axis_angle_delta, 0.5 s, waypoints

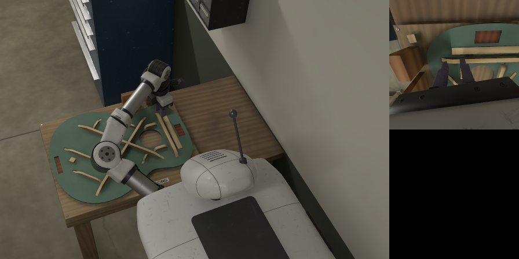R 727 -61 52, 1 -4 -100, -98 -19 0, 27. Base. Camera -342 364 1404, 54 -30 -78, -40 -91 7

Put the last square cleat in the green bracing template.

position: 6.8 -5.4 0.0; rotation: 0.41 0.05 -0.91 5.9
base: 0.0 0.0 0.0
